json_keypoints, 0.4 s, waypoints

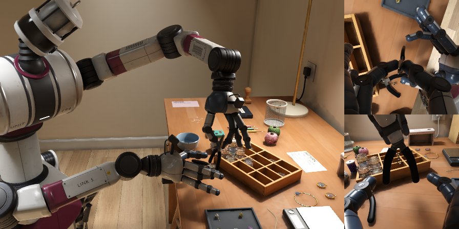R 787 220 75, 57 81 -11, 82 -58 -1, 80, tips 0 -50 145, 23 98 133, 0 48 146, -23 103 129. L 802 249 138, 20 -31 -93, -53 -83 16, 2, tips 0 9 144, 23 -79 145, 0 -10 146, -23 -79 145. Camera 1234 -459 576, -60 70 -39, 76 66 0
{"right": {"points": [718.6, 122.7, 88.3, 746.1, 249.1, 75.3, 828.0, 191.6, 74.6], "thumb": [0.0, -49.8, 144.6], "index": [23.0, 97.8, 133.4], "middle": [0.0, 47.9, 146.4], "ring": [-23.0, 102.9, 129.0]}, "left": {"points": [777.7, 285.4, 249.1, 796.3, 239.6, 139.3, 807.7, 257.7, 135.8], "thumb": [0.0, 9.1, 144.4], "index": [23.0, -79.3, 144.6], "middle": [0.0, -10.3, 145.9], "ring": [-23.0, -79.3, 144.9]}}

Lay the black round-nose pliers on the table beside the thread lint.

{"right": {"points": [692.9, 84.0, 99.0, 720.7, 210.3, 86.1, 802.2, 153.0, 85.5], "thumb": [0.0, -50.0, 144.9], "index": [23.0, 101.4, 130.1], "middle": [0.0, 48.2, 146.6], "ring": [-23.0, 102.3, 129.4]}, "left": {"points": [777.7, 285.5, 249.7, 796.7, 240.4, 139.7, 807.3, 257.1, 136.5], "thumb": [0.0, -5.6, 136.7], "index": [23.0, -77.9, 145.4], "middle": [0.0, 11.7, 134.1], "ring": [-23.0, -78.8, 145.1]}}
